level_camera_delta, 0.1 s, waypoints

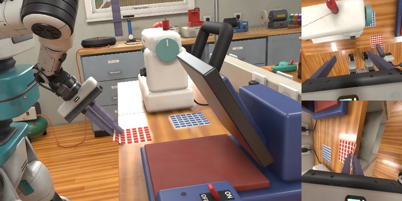R -129 332 794, 61 79 7, -78 62 -9, 9. L -115 61 1027, 0 100 0, 11 0 -99, 128. Camera 348, -3 29 96, 100 9 0

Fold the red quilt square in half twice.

R498500500500500500491 L500501500
